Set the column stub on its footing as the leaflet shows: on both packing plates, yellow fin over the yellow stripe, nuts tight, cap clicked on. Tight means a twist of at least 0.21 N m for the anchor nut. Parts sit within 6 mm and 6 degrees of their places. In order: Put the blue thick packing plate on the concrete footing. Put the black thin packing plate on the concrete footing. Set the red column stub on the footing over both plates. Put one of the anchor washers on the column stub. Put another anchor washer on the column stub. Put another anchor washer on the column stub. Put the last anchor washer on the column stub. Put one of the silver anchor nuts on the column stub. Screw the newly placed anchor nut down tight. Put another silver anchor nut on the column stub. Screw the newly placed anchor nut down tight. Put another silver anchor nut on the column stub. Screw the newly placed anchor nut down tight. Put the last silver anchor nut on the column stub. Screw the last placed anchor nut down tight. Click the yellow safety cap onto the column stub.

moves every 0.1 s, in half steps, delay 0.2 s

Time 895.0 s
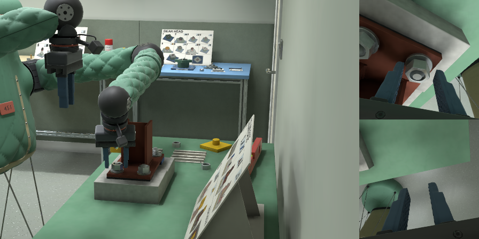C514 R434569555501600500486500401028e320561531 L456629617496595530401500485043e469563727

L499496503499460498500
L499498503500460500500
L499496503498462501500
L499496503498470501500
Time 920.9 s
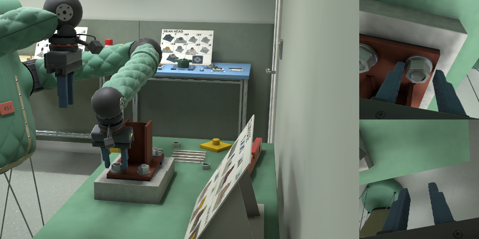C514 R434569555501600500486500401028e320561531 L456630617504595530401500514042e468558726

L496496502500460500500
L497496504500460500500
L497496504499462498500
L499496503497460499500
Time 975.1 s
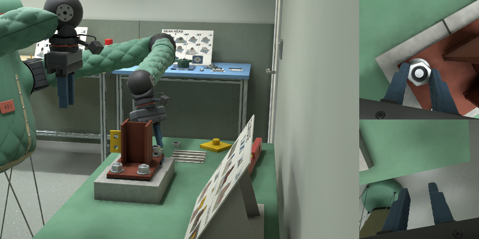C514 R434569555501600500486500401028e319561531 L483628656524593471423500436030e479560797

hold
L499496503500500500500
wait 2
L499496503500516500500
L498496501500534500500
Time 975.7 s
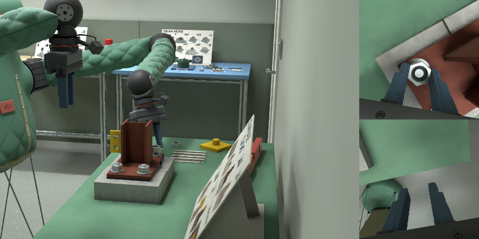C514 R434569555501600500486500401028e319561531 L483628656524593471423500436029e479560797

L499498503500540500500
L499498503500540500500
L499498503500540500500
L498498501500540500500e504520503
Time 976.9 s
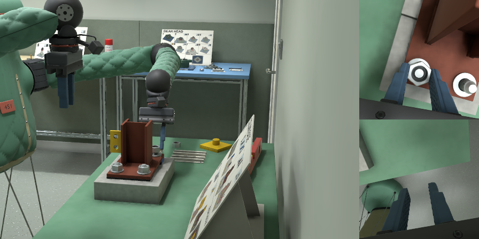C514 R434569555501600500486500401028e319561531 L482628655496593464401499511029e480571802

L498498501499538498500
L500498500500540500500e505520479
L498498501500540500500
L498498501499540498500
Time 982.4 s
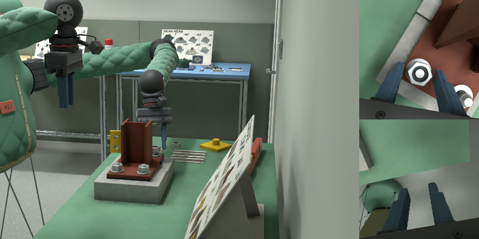C514 R434569555501600500486500401028e319561531 L483628656508593464402500478043e479566802

L499496503500460500500
L499498503500460500500
L497498504499460498500e500484473
L497496504499470498500
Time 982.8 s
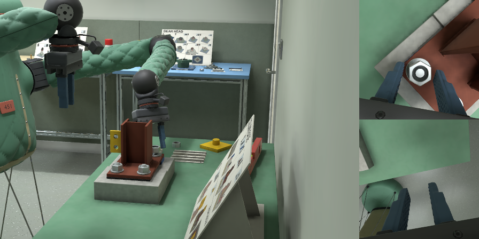C514 R434569555501600500486500401028e319561531 L483628656519593468415500447043e479561799

hold
hold
hold
L499498503500500500496
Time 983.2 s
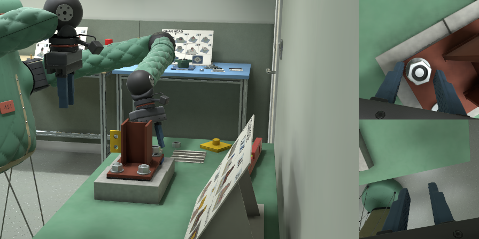C514 R434569555501600500486500401028e319561531 L482628656524593471423500436043e479559797

hold
L498496501
L498496501500500500496
hold
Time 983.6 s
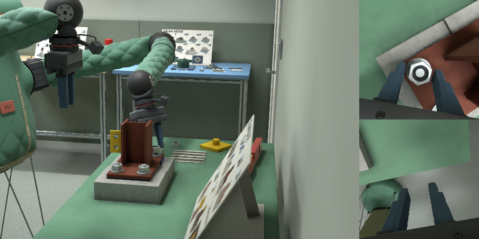C514 R434569555501600500486500401028e319561531 L483628656524593471423500436039e479559797

L499498503
L499498503500500500496
hold
L499496503500500500496
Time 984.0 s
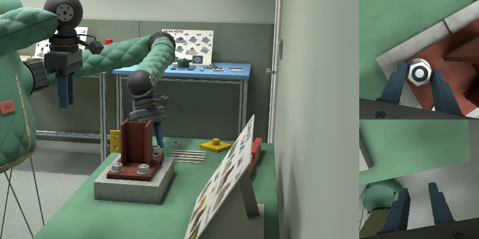C514 R434569555501600500486500401028e319561531 L483628656524593471423500436031e479558797

hold
L499496503500500500496
hold
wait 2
L499496503500516500500
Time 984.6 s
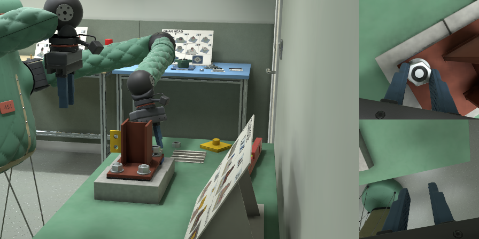C514 R434569555501600500486500401028e319561531 L483628656524593471423500436029e479559796

L499496503500534500500
L499496503500540500500
L499496503500540500500
L499496503500540500500e504520507
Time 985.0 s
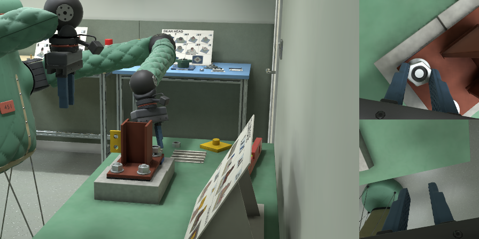C514 R434569555501600500486500401028e319561531 L483628656519593468414500449029e479560798

L499496503500540500500
L499496503500540500500
L499496503499542498500
L499498503499542498500
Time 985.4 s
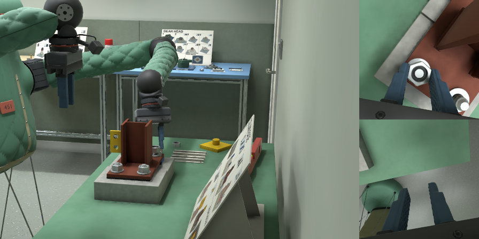C514 R434569555501600500486500401028e319561531 L483628655508593464403500476029e479564801

L499498503500540500500
L499498503500540500500
L499498503500538500500
L498498501500540500500
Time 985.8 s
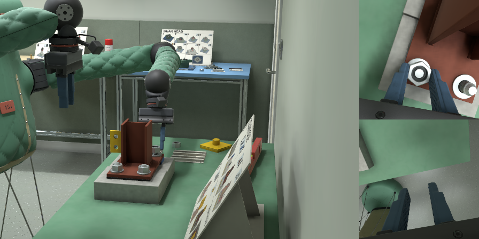C514 R434569555501600500486500401028e319561531 L482628655497593463400500507029e480569802

L498498501500540500500e506524481
L498498501498540501500
L499498503499540498500
L499498503499540498500
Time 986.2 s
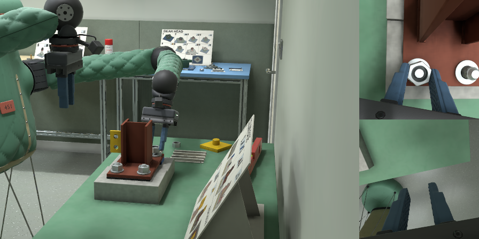C514 R434569555501600500486500401028e319561531 L482628655486593466407499536029e481573801

L499498503500540500500
L499498503500540500500
L499498503498540501500
L499498503498540501500e504512469
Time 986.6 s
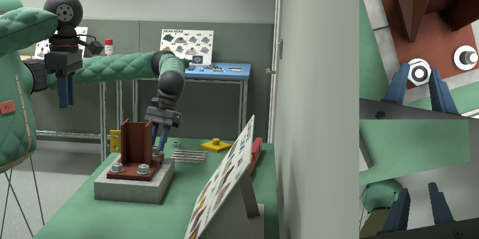C514 R434569555501600500486500401028e319561531 L482628655476593472421499562029e482577798

L499498503499538498500
L497498504499538498500
L496498502500540500500
L496498502500540500500
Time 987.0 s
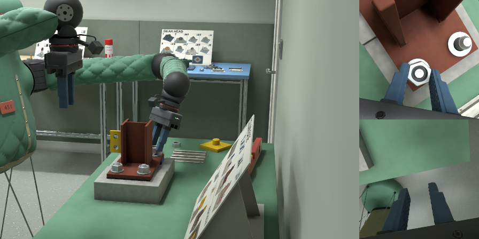C514 R434569555501600500486500401028e319561531 L482628655469593479443499582029e482579794

L498498501500540500500
L498498501500540500500
L498498501500538500500
L498498501500522500500
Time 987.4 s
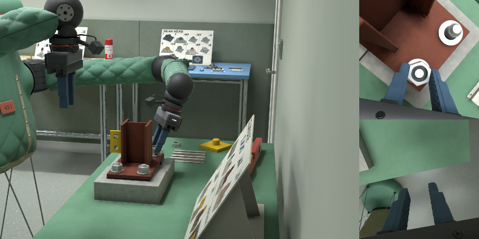C514 R434569555501600500486500401028e319561531 L481628655464593490470499595029e483581788

hold
hold
L499498503497500499515
L498498501498500501513
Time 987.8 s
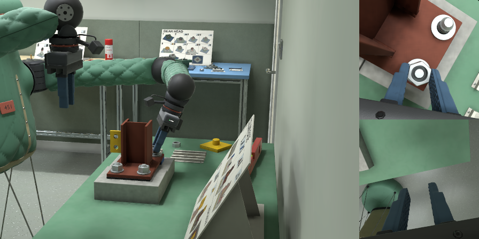C514 R434569555501600500486500401028e319561531 L481628655463593495483499599029e483582784

L498498501500500500500
hold
L497496504499496498500
L498496505500482500500
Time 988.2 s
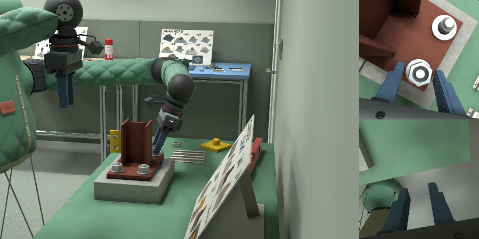C514 R434570555501600500486500401028e319561531 L481628655463593495484499599042e483582784

L500496504500468500500
L499498503500462500500
L498498501499462498500e499496512
L498498501497460499500
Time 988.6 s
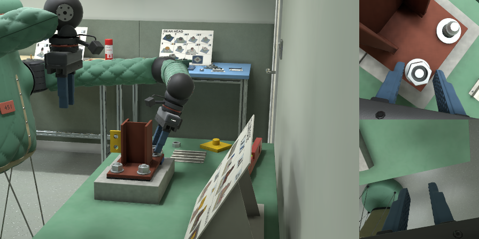C514 R434569555501600500486500401028e319561531 L482628655464593489468499595042e483582787

L501496502498460501500
L499496503500460500500
L499496503500460500500
L499496503500460500500
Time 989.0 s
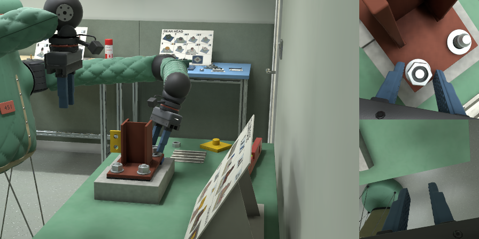C514 R434569555501600500486500401028e319561531 L482628655470593478439499579042e482580794

L499496503500460500500e498490510
L498496501499460498500
L499496503499460498500
L497498504498460501500
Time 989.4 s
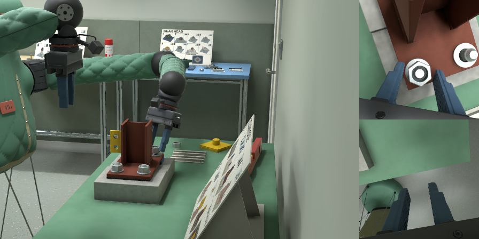C514 R434569555501600500486500401028e319561531 L482628655477593471420499560042e482578797

L499498503498460501500
L499498503500462500500
L498496501500462500500e498480496
L498496501499462498500
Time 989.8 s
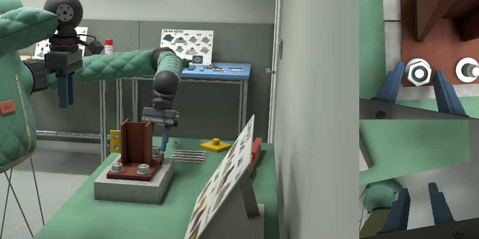C514 R434569555501600500486500401028e319561531 L482628655487593465406499534042e481574801

L499496503499460498500
L499498503500460500500
L500496504500460500500
L499494503500460500500
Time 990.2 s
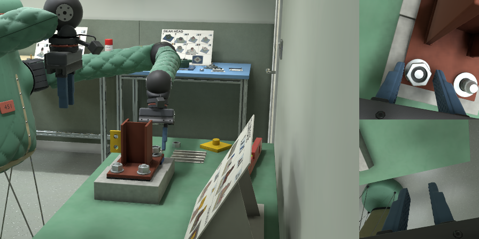C514 R434569555501600500486500401028e319561531 L482628655499593463400500501042e480568802

L499498503500460500500
L499498503499460498500
L499496503499460498500e499480480
L497496504500462500500
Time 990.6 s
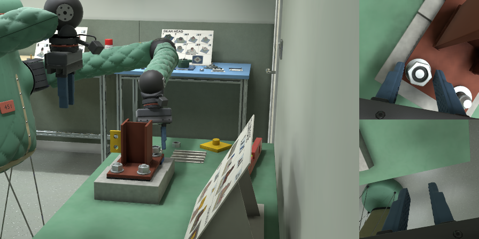C514 R434569555501600500486500401028e319561531 L483628656509593464403500475042e479565802

L497498504500462500500
L499498503500460500500
L499498503500462500500
L499496503500476500500
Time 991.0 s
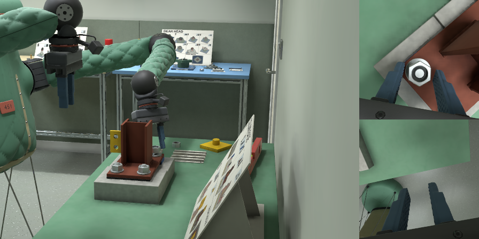C514 R434569555501600500486500401028e319561531 L483628656519593468414500448042e479560799

hold
hold
hold
L496498502500500500496
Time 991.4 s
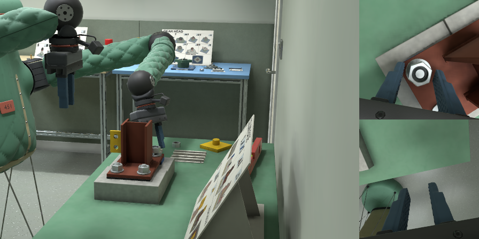C514 R434569555501600500486500401028e319561531 L483628656524593471423500436042e479558797

hold
L496498502500500500496
L497496504500500500495
hold
L499496503500500500496
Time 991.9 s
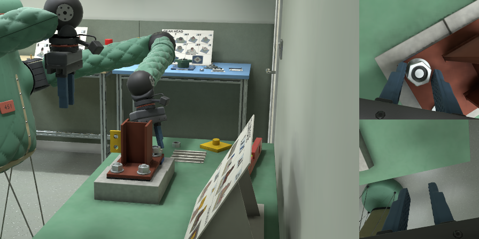C514 R434569555501600500486500401028e319561531 L483628656524593471423500436037e479558796

hold
L498498501499500498496
hold
hold
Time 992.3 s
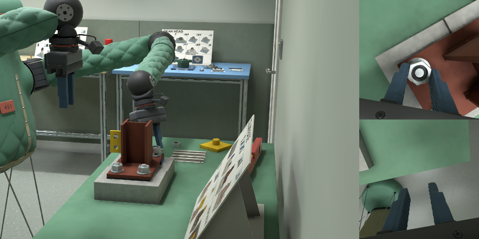C514 R434569555501600500486500401028e319561531 L482628656524593471423500436030e479558796

hold
hold
L498498501500518500500
L498498501500534500500e503516505
L498498501500540500500
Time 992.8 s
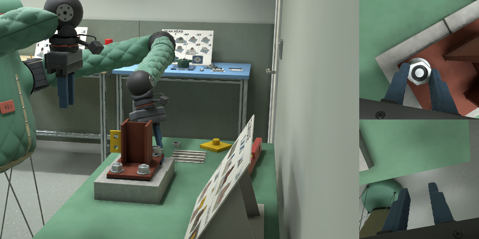C514 R434569555501600500486500401028e319561531 L482628656524593471422500437029e479558796

L498498501500540500500
L498498501500540500500
L496498502500540500500
L496498502500542500500
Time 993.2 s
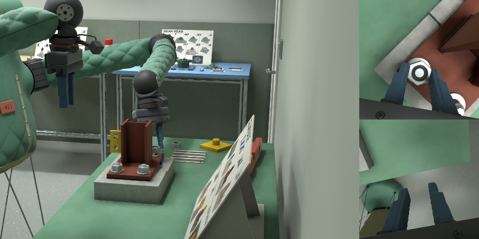C514 R434569555501600500486500401028e319561531 L482628656514593466407500462029e479561800

L498498501500542500500
L497498499500540500500
L497498499500540500500e506524490
L497498499498540501500
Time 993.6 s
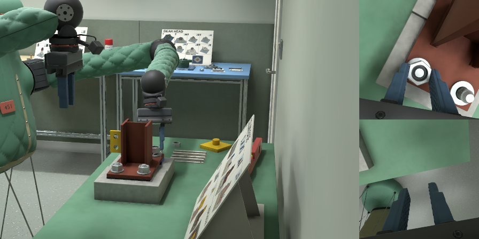C514 R434569555501600500486500401028e319561531 L482628656503593463400500492029e479566802

L497498499498540501500
L497496499500540500500
L497496499500540500500
L497496499498540501500
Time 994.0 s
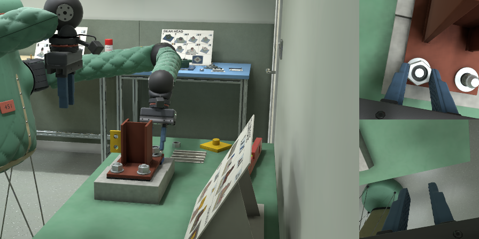C514 R434569555501600500486500401028e319561531 L482628655492593464402500521029e480570802

L496496500498540501500
L496496500498540501500
L496498500498540501500
L496498500498540501500e505518470
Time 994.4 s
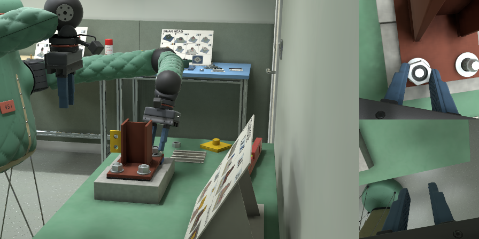C514 R434569555501600500486500401028e319561531 L482628655480593469415499552029e481575799

L496498500498542501500
L496498500498540501500
L496498502498540501500
L496498502498540501500
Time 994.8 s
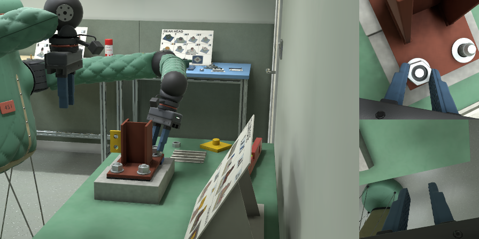C514 R434569555501600500486500401028e319561531 L482628655473593476431499573029e482577796

L496498502498540501500
L496498502498540501500
L496498502498540501500
L496498502498540501500
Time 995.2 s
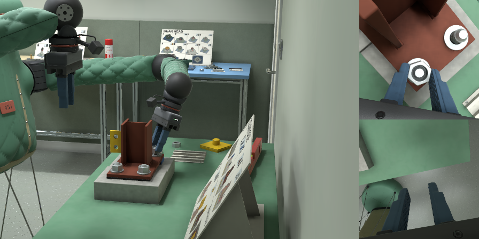C514 R434569555501600500486500401028e319561531 L482628655466593484455499590029e483580791

L496498502500538500500
L496498502500524500500
hold
hold
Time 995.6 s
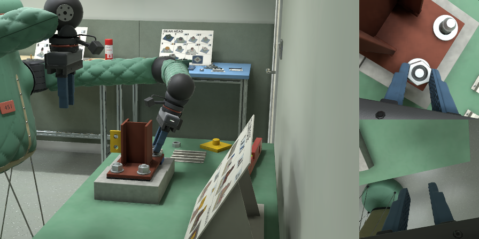C514 R434569555501600500486500401028e319561531 L482628655463593494482499598029e483581785

L496498502498500501515
L496498502500500500513e500502491
L497498504
hold
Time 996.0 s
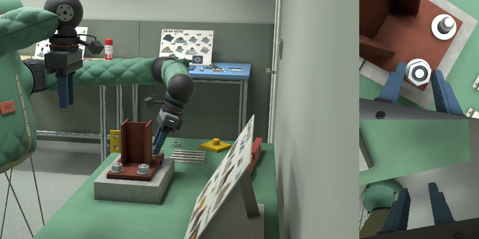C514 R434569555501600500486500401028e319561531 L481628655463593494484499599044e483582785

L499498503498496501500
L499498503498482501500
L499496503500468500500
L499496503500462500500
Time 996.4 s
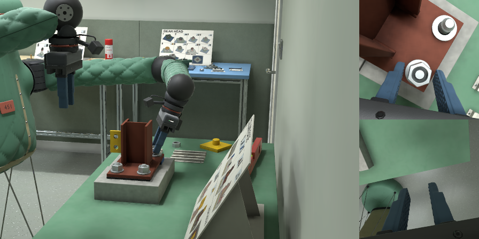C514 R434569555501600500486500401028e319561531 L481628655463593493481499598042e483581785

L498496501500462500500
L498498501500462500500
L499496503500460500500e498492514
L499496503499460498500
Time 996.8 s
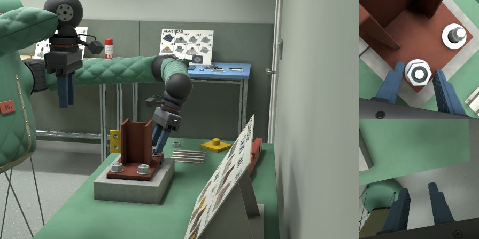C514 R434569555501600500486500401028e319561531 L481628655466593484455499589042e483581790

L499496503499460498500
L499498503498460501500
L499498503498460501500
L499498503500460500500
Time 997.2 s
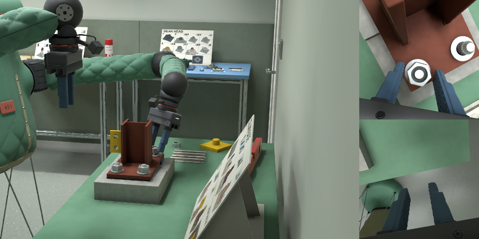C514 R434569555501600500486500401028e319561531 L482628655473593475430499571042e482578795

L498496501500460500500
L498496501499462498500
L499496503499462498500
L497496504500460500500e498484501
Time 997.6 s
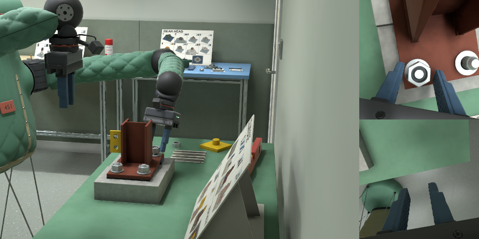C514 R434569555501600500486500401028e319561531 L482629655482593468412499547042e481575799

L499496503500460500500
L499496503500462500500
L499498503500460500500
L499498503499460498500e498482492
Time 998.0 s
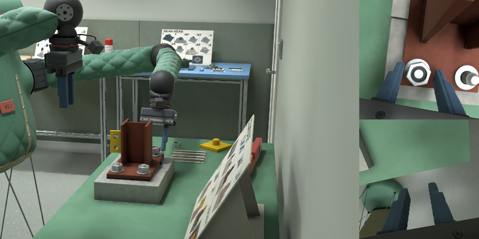C514 R434569555501600500486500401028e319561531 L482628655492593464402500520042e480571802

L499496503499460498500
L499496503500460500500
L499498503500460500500
L499496503500460500500e499480480
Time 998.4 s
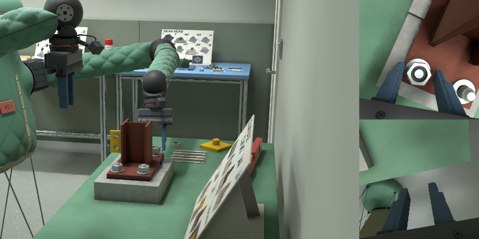C514 R434569555501600500486500401028e319561531 L482628655504593463401500490042e479566802

L497496504500460500500
L497496504499460498500
L499496503499460498500
L499498503500460500500
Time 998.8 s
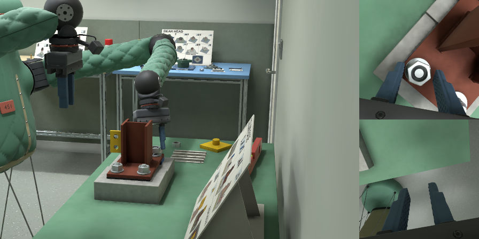C514 R434569555501600500486500401028e319561531 L482628656516593466409500457042e478560800

L499498503500464500500
L499496503500478500500
L498496501500492500500
hold
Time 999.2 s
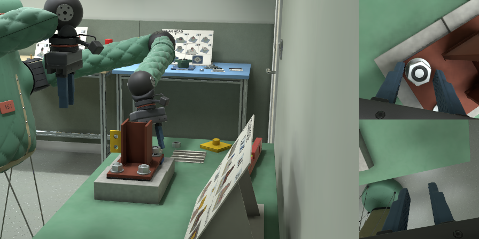C514 R434569555501600500486500401028e319561531 L483628656523593471422500437042e478557797

hold
L499496503500500500496
hold
L499494503e501498493
L497494504500502500496
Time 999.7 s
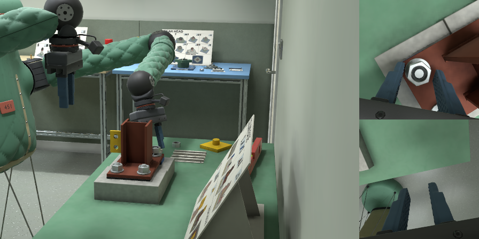C514 R434569555501600500486500401028e319561531 L483628656524593471423500436042e478557796

L497496504500502500495
hold
hold
L499498503499498498496
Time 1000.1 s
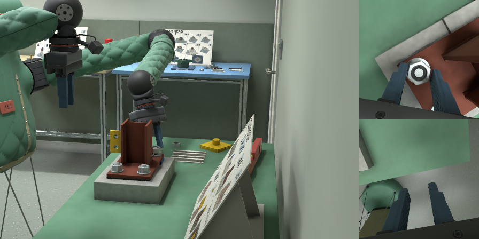C514 R434569555501600500486500401028e319561531 L482628656523593471423500437033e478556796

hold
L499498503500500500496
hold
hold
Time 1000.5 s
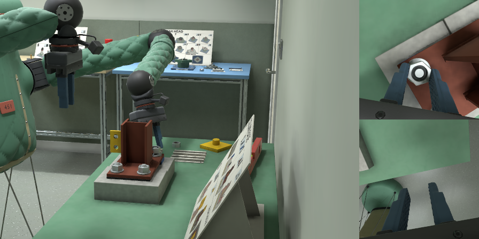C514 R434569555501600500486500401028e319561531 L483628656524593471423500436030e478556796

hold
L499498503500516500500
L499498503500534500500
L499498503500540500506
L497498504500540500500
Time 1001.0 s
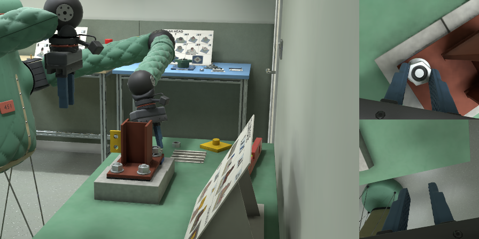C514 R434569555501600500486500401028e319561531 L483628656521593469418500443029e478557797

L497498504500540500500
L498498501500540500500
L498498501500542500500e505524497
L499498503500542500500
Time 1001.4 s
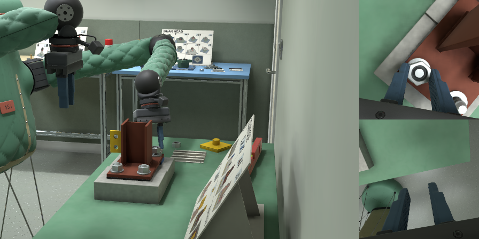C514 R434570555501600500486500401028e319561531 L483628656511593464405500469029e479561801

L499498503500540500500
L499498503500538500500
L499498503500540500500
L499498503500540500500
